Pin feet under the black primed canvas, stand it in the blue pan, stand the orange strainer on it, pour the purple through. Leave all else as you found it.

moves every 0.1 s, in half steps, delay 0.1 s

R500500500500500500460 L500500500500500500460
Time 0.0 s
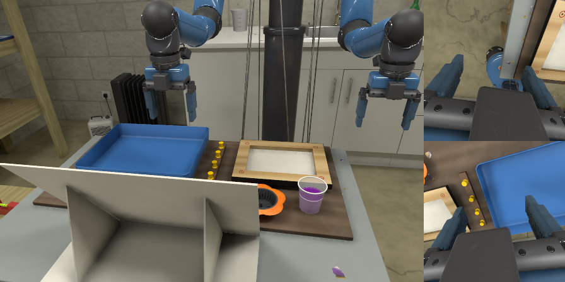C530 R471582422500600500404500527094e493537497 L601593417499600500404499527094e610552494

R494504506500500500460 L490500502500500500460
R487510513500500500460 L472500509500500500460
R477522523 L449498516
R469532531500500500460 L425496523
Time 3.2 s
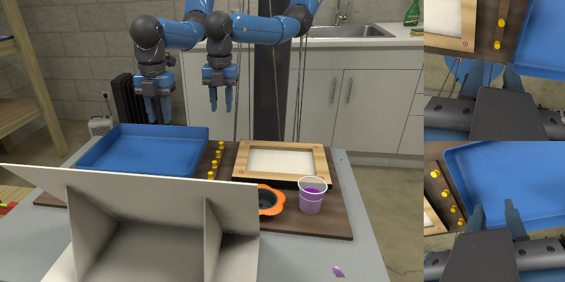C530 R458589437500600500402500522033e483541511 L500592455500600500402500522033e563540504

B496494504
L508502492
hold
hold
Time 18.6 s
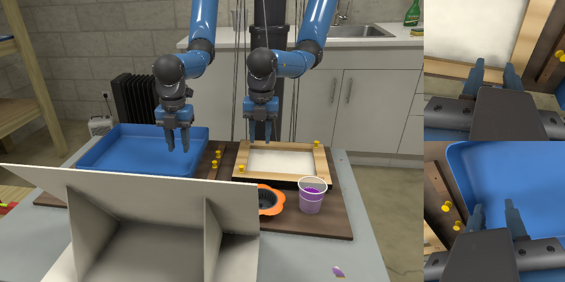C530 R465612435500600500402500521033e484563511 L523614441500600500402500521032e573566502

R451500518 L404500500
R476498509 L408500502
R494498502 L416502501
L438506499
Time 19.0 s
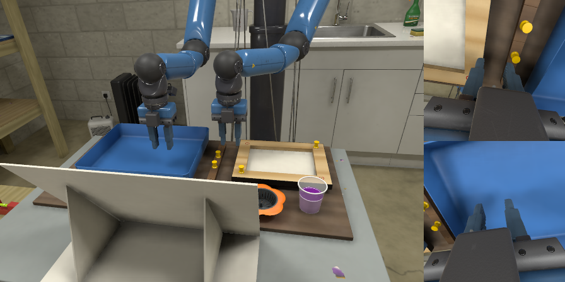C530 R458612437500600500402500521033e482563512 L503614442500600500402500521032e560556497

L462508498
L482504499
hold
hold
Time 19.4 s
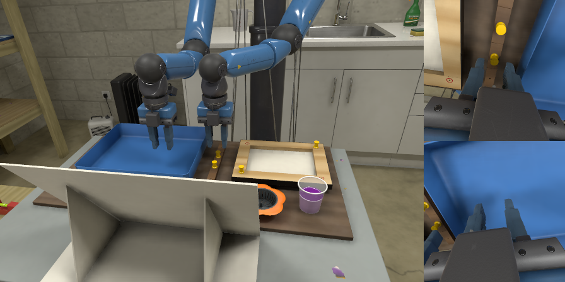C530 R458612437500600500402500521033e482563512 L497615441500600500402500521032e556552495

hold
hold
hold
L500516500
L500530500
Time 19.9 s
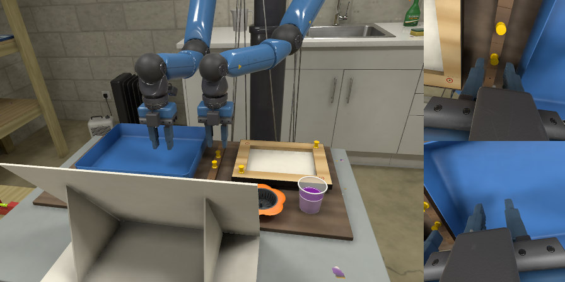C530 R458612437500600500402500521033e482563512 L497616441499600500402499521032e556553495

L500532500
L500526500
L500522502
L500518502498498500467
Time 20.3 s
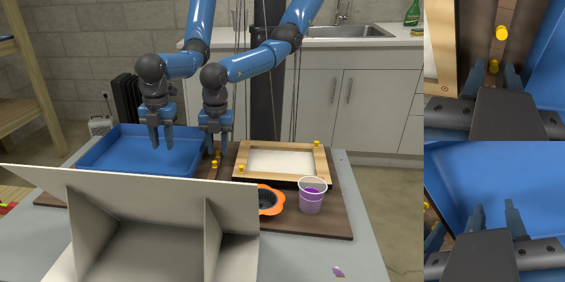C530 R458612437500600500402500521033e482563512 L497622441500600500402500521032e555552495

L500512502
L500506502500500500500
L500502502
hold
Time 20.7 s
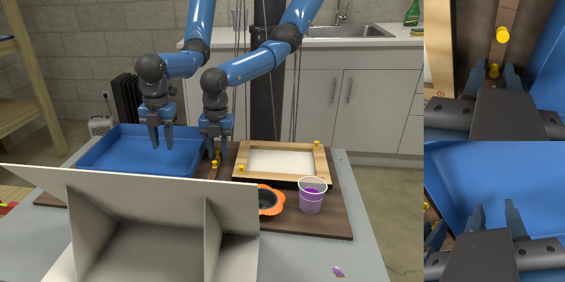C530 R458612437500600500402500521033e482563512 L497625442500600499402500521016e555552495

hold
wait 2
L500498500
L502486500
L502468500
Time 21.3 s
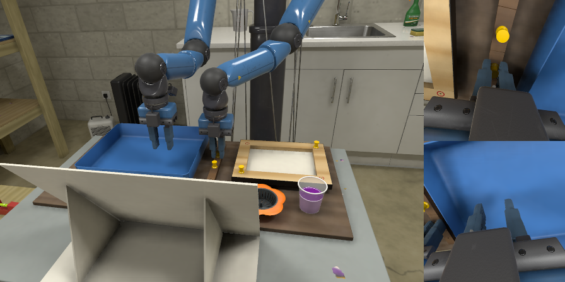C530 R458612437500600500402500521033e482563512 L497624442499600499402500521013e556552495

L506452500
R502498500 L516444493
R518500495 L543460478
R540502490 L570482461
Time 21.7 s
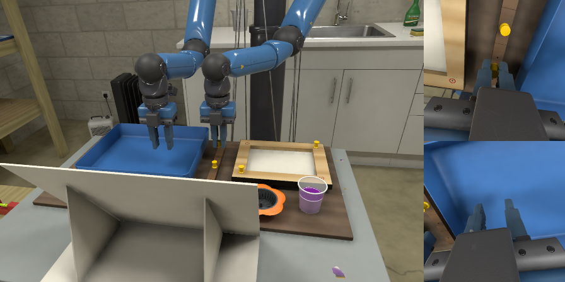C530 R459612437500600500402500521033e482563512 L502613439499600499402499521013e559555496

R561502485 L586496450
R579502483 L590502448
R587500480 L590504450
R589500478 L590502454
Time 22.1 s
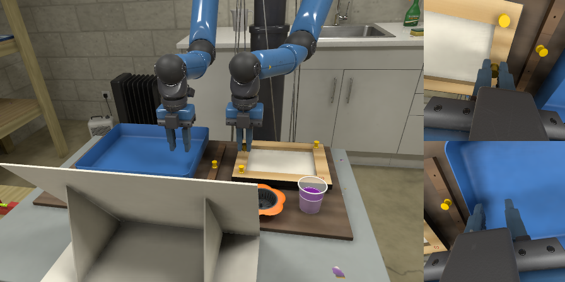C530 R476612433499600500402499521033e489563511 L522613428499600500402499521013e569559493

R587500480 L588500452
R581504483 L586500448
R557510486 L584500449
R534514491 L582498449
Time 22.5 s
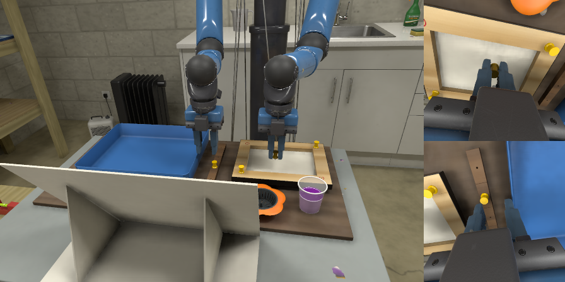C530 R493614429499600500402499521033e496562508 L541613417499600500402499521013e577559488

R514510497 L582498451
L582498453
L570500461
L553504474
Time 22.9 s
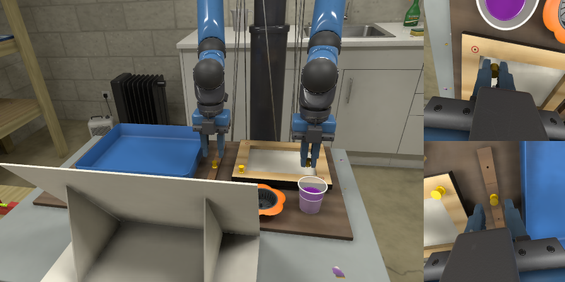C530 R494615428500600500402499521033e496562508 L559614407499600500402499521013e584557482

L533510485
L518514491
L506508496
hold
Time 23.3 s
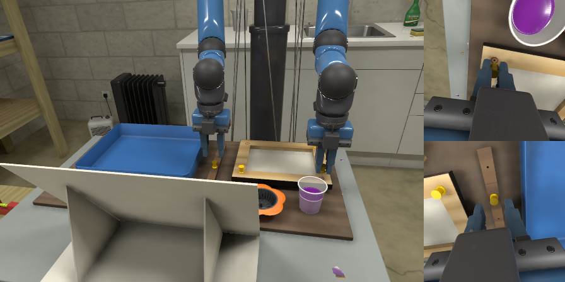C530 R494615428500600500402500521033e496562508 L564616404499600500402500521013e586556481

hold
R502514500 L500498500
R504528498
R502532500
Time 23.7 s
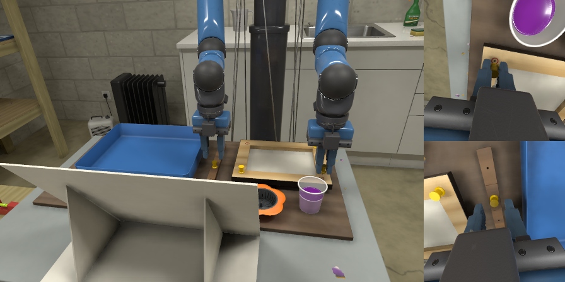C530 R495618428500600500402500521033e496562508 L564616404499600499402500521013e586556481

R500530500
R502526500
R502520500500500500467
R502512500
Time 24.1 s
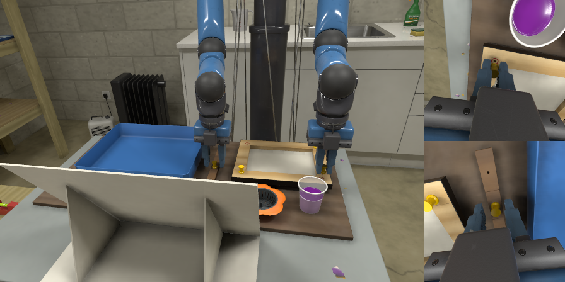C530 R495624428500600501402500521033e496561507 L564616404499600499402500521013e586556481

R500506500
R500502500
hold
hold
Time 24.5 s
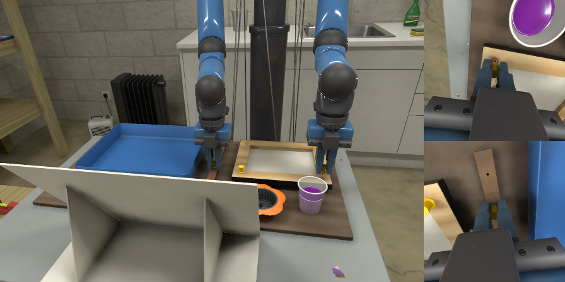C530 R495625428499600500402499521014e496561507 L563616404500600499402500521013e586556481

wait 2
R502496502
R502482502
R502466502
R510450510 L500498500
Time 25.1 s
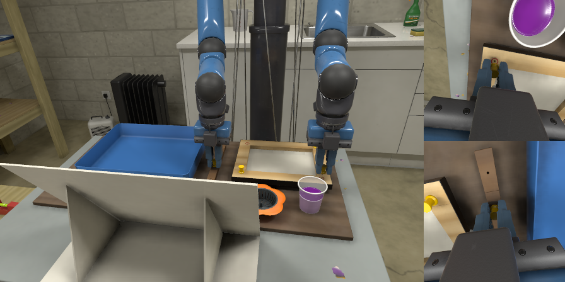C530 R495621428500600500402499521013e497562508 L563616404500600500402500521013e586556481

R521444521
R544462544
R565486565
R577496575
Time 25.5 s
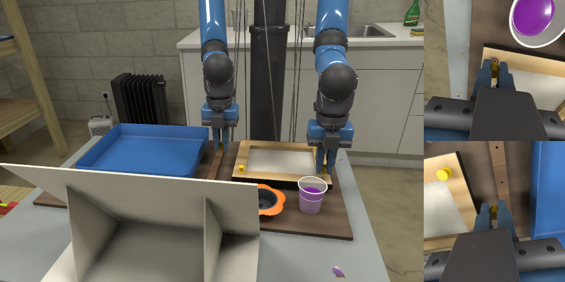C530 R504613437499600500402499521013e500567516 L563616404499600500402500521013e586556481

R577498573
R565504561
R548510548
R529518531
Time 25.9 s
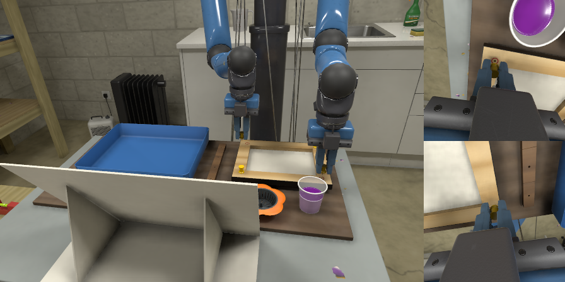C530 R519614451499600500402499521013e504572527 L564616404499600499402500521013e586556481

R515520515
R506512508
hold
hold
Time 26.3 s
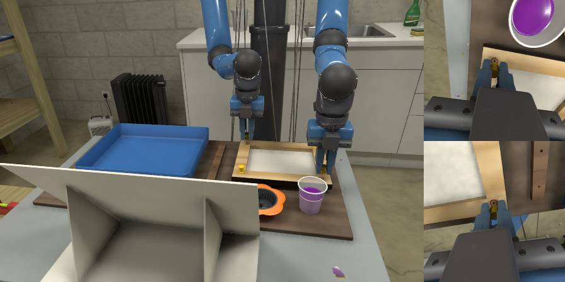C530 R521617453500600501402500521013e504573529 L563616404499600499402500521013e586556481

R502500498 L500504502
R502502496 L498508504
R502504496 L498508502
R500506498 L500506500
R500508500 L500506500
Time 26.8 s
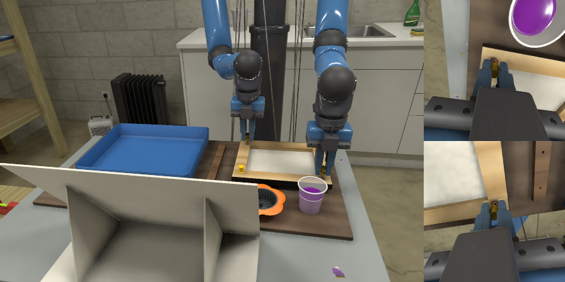C530 R521617452500600500402499521013e504573529 L563617404499600499402500521013e586556481

R500510502 L500508502
R500510500 L500508502
R502510500 L500508502
hold
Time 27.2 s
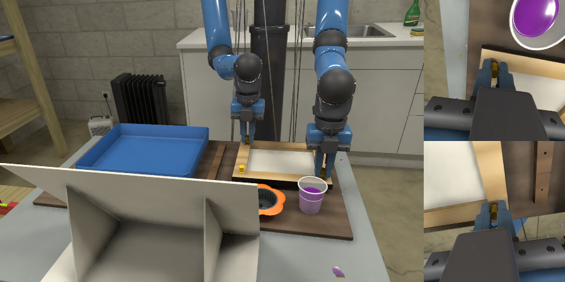C530 R521619452499600501402499521013e504573529 L563619404500600499402500521013e586556481

L498506502
hold
hold
R502512500 L500512502
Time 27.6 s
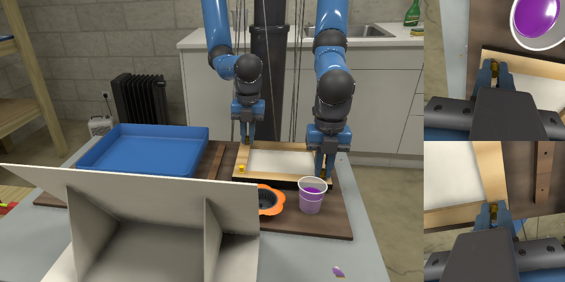C530 R521619452499600500402499521013e504573529 L563619404500600499402500521013e586556481

R502518498 L500518502
R502522498 L500522502
R502526500 L498526500
R500526500 L500526502
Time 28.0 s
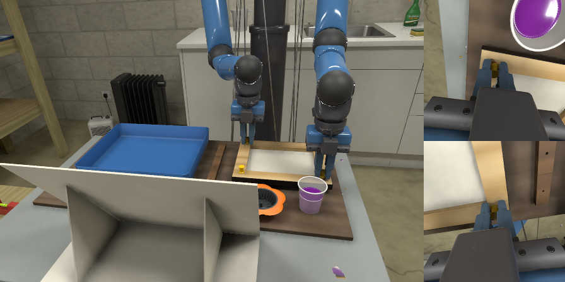C530 R521621452499600500402499521013e504573529 L563620404500600498402500521013e586555481

R500522500 L500522502
hold
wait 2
L500520502
R500514500 L500512502
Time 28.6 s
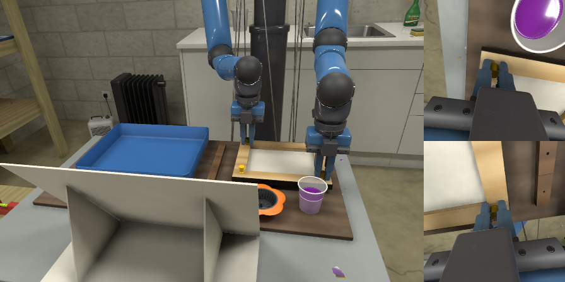C530 R521621452499600500402499521013e504573529 L563621404500600498402500521013e586555480

R500504500 L498504502
R500496500 L498498502
R500490498 L498492502
R502486500 L500486502
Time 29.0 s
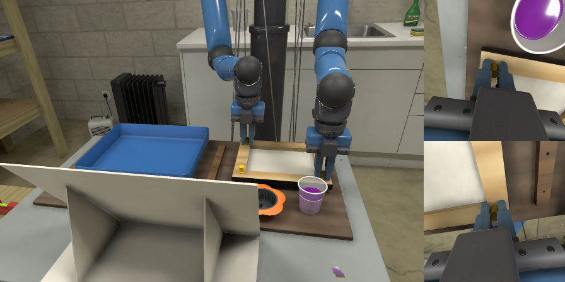C530 R521620452499600501402499521013e504573529 L563620404500600499402500521013e586556481

R502486500 L500486504
R502492500
hold
R502498498 L498500500
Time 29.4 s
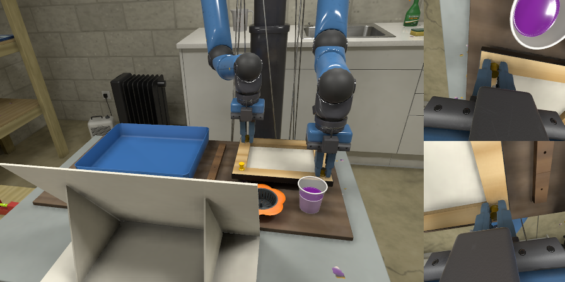C530 R521619453499600501402499521013e504573529 L563618405500600499402500521013e586556481

hold
hold
hold
R502502500 L500502502
R504506500 L500506500
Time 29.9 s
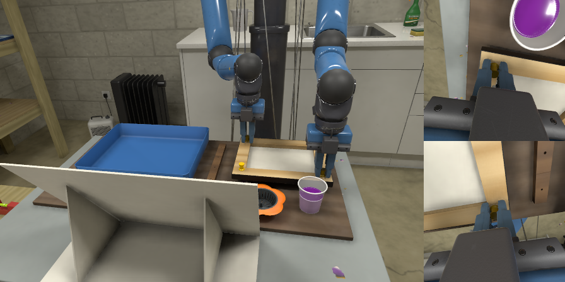C530 R521619453499600501402499521013e504573529 L563619404500600499402500521013e586556481

R504508498 L498508500
R502506498498498500519 L498506500500500502519
R502504498 L498504502
R502502498500500498500 L500504502
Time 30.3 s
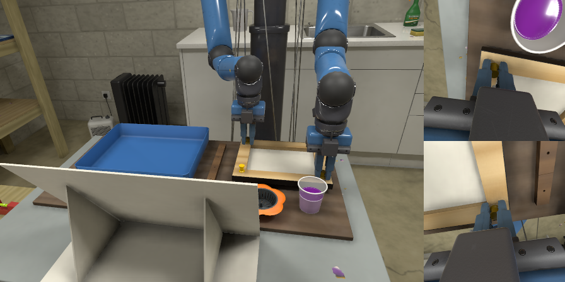C530 R521621452499600500402499520013e504573529 L563620404499600499402499521017e586556481

L500502502
hold
hold
R500498500 L500496500
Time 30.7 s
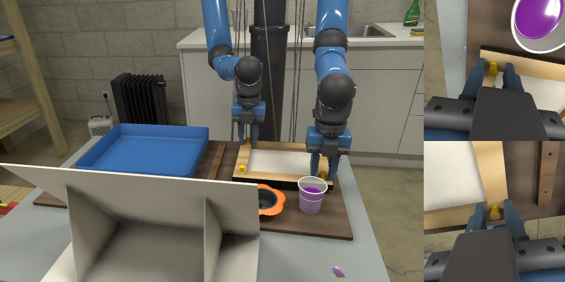C530 R522621452500600500402500520032e504573529 L563621404499600500402499521032e586556481

R500482500 L500482502
R502464502498498502533 L504466504
R504458504494492508500 L518454505
R506462508489484518500 L534448507
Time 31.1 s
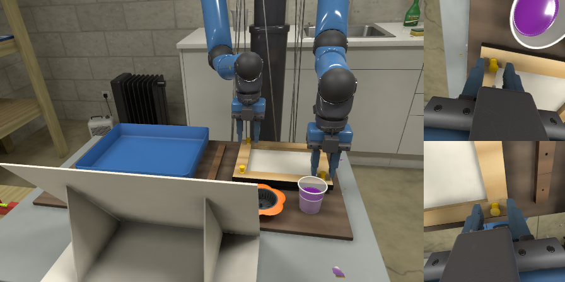C530 R522616452499600499402499519053e505573529 L564615405499600499402499521032e587557482

R508474512483474529500 L559454514
R513486513479466535500 L577462519
R513492515475462537500 L583466517
R513490513475462537500 L579468513
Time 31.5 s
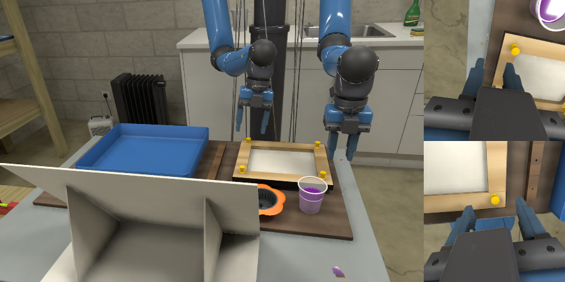C530 R524611454478596483402478499065e508575538 L578606408499600499402499521032e594561486

R513490513475464537500 L558476508
R515490513475464537500 L536484503
R514490511475464535500 L516492501
R516492509475464535500 L504498500
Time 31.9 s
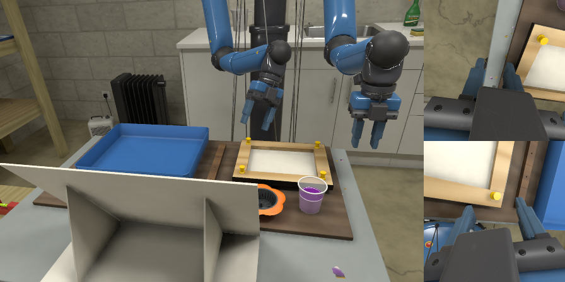C530 R527608457461581457416449480065e506578549 L589601409499600499402499521032e598562486

R514498507475462537500
R510506504475462537500
R508514500475464537500
R508520498475464537500
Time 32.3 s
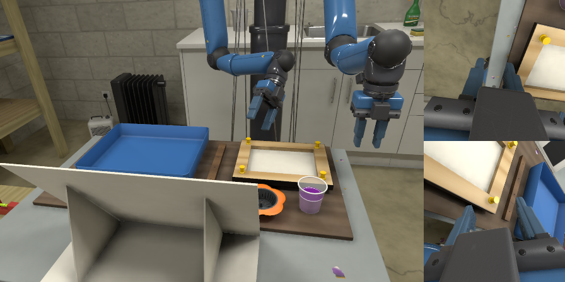C530 R529608458457559431442424471065e500579558 L589601409499600499402499521032e598562486

R510522498475464537500
R510526500475464535500
R510526502477464535500
R508524502477464535500
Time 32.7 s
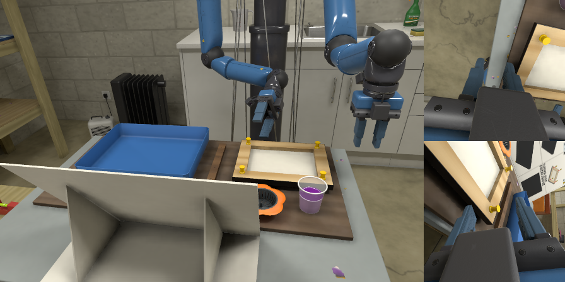C530 R532614458466533412474407475065e494579564 L589601409499600500402499521032e597562486

R508520502481472527500
R504514502489482518500
R502506500494490508500
hold
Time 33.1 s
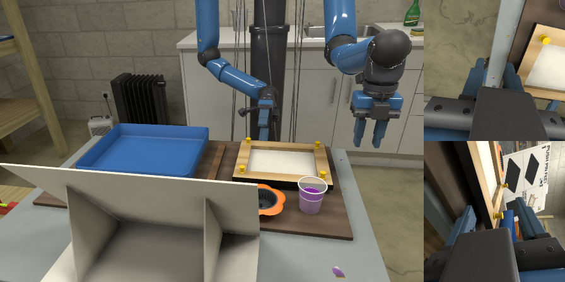C530 R533617458479517404496401484065e492579566 L589601409499600499402499521032e597562486

hold
R500500500500500500500
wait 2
R498498492
R495498482
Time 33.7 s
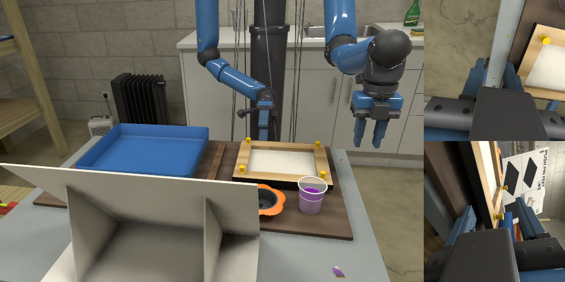C530 R533618457480516403496401484065e492579566 L589601409499600499402499521032e598562486

R495500478
R495500478
R497498480
R495500480500500500460
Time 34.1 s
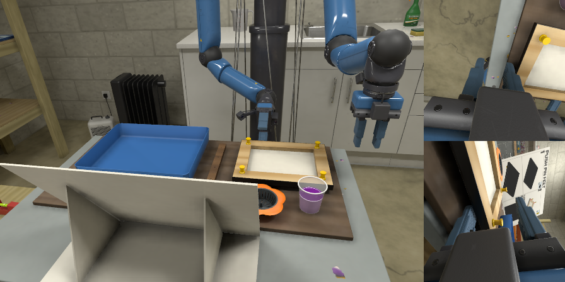C530 R532618452480516403496401484065e494579565 L589601409499600500402499521032e598562486

R495502480500500500460
R495500482500500500460
R496500490
R500500496500500500460
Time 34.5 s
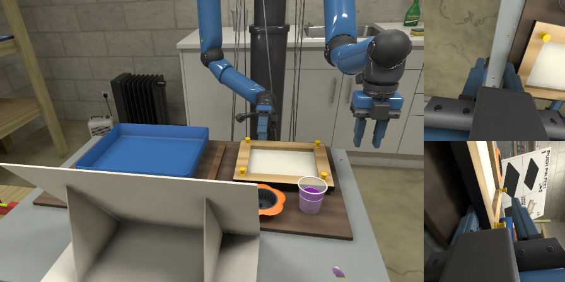C530 R531618449480516403496401484032e496579563 L589601409499600500402499521032e598562486

R500500500500500500461
hold
hold
hold
hold
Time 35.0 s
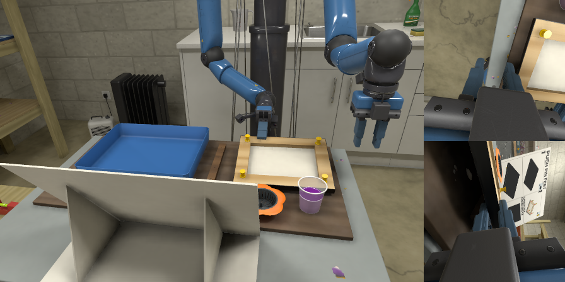C530 R531618448480516403496401485016e496579563 L589601409499600500402499521032e598562486

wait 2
R500498502
R500492502498500500500
R502486504
R502470506496500500500
R500456506492500500500
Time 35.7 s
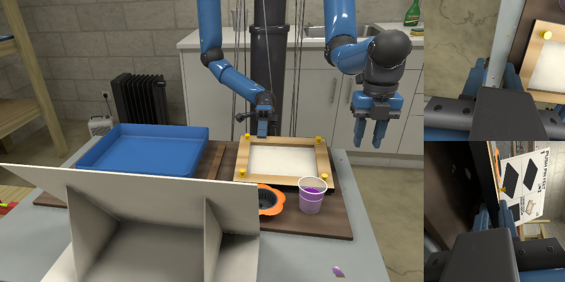C530 R531616449480516403497401485016e495579564 L589601409499600500402499521032e597562486

R494442508492500498500
R488434510492502496500
R482430509489502484500
R480430509489504470500
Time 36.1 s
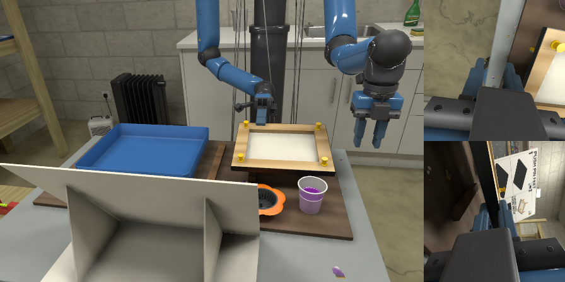C530 R529603451479512403494401489016e491579569 L589601409499600500402499521032e598562486

R474434509486506455500
R468438507483508439500
R462440508481508429500
R454442510481508423500
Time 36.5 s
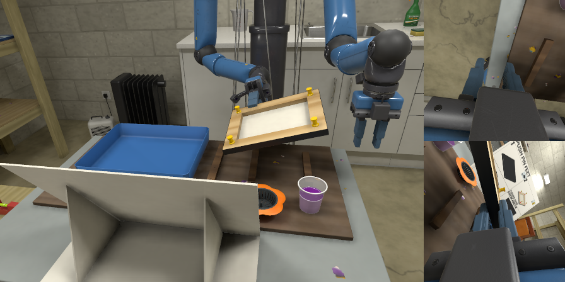C530 R522588453479510403449414502016e487577575 L589601409499600500402499521032e598562486

R448450508481508419500
R444458504481508419500
R440466502483508419500
R434472503483508419500
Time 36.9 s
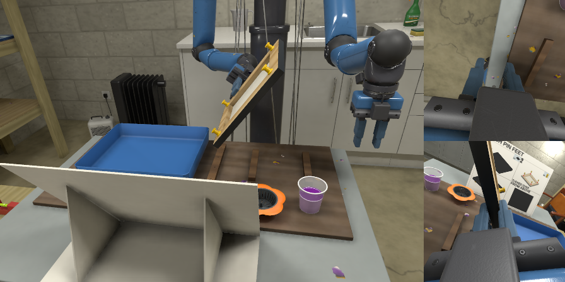C530 R511580454480510403412455514016e487576583 L589601409499600500402499521032e598562486

R432478503483510419500
R432484503485510421500
R432490505485510421500
R432496505485510421500
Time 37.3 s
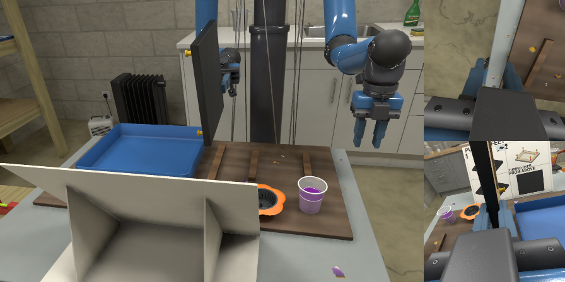C530 R496576454480513403404518522016e492574590 L589601409499600500402499521032e598562486

R434502503489512424500
R436504505491512428500
R436510505493514426500
R434518505495516420500
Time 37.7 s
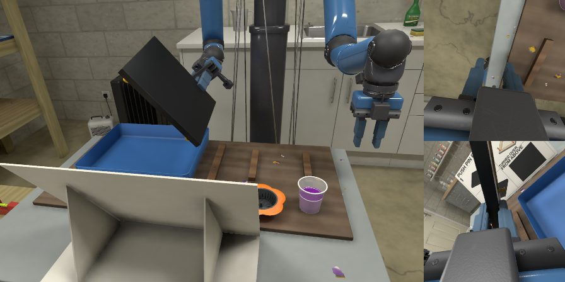C530 R482577455480518404434570527016e501574591 L589601409499600500402499521032e598562486

R438526507493516424500
R442536508493518430500
R454540508496516442500
R468536507498512456500
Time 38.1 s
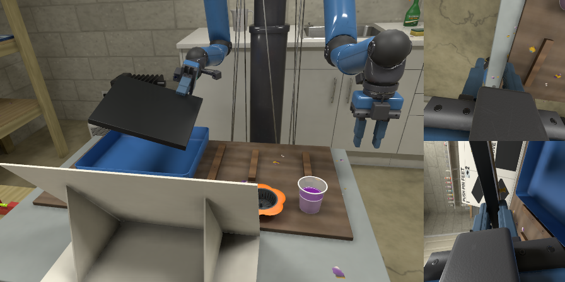C530 R469584457481527406488595529016e507575587 L589601409499600500402499521032e598562486

R482530505501508474500
R490520500502504488500
R496510500500502498500
hold
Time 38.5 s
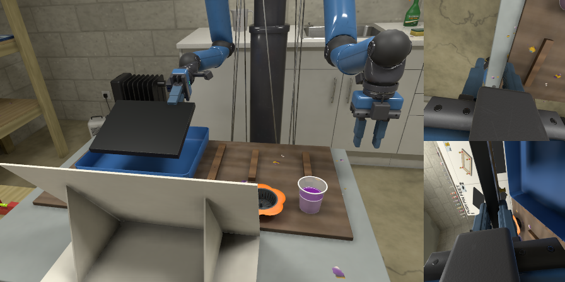C530 R465590457481531407507595531016e508575585 L589601409499600500402499521032e598562486

hold
hold
hold
R502514500
R504534500
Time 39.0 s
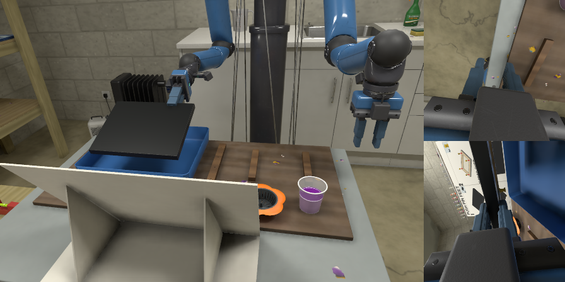C530 R465590457481531407507595531016e508575586 L589601409499600500402499521032e597562486

R504550504
R504558506 L500498500500498500536
R502550506 L496498500498488504500
R500536504 L490500498494476510500
